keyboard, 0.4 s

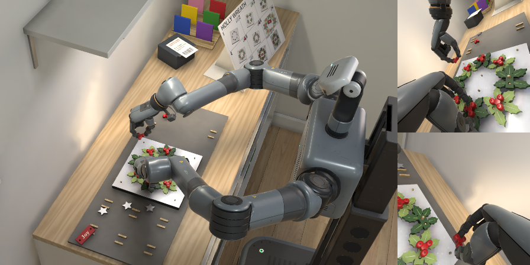R -100 1406 1283, 0 100 1, -100 0 -6, 7, tips 16 30 123, 25 61 125, 6 45 64, -14 42 57. L -59 1419 1087, -2 100 2, 36 2 -93, 18, tips 17 -22 123, 26 -69 125, 6 -44 67, -13 -42 60. Base. Camera 1486, 5 73 68, 100 -7 0

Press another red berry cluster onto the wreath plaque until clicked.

R> a3 f4 s79 q20 x7 L> a24 r29 s43 q12 x1 thumb 0 -1 0 middle 0 2 5 ring 0 -1 3
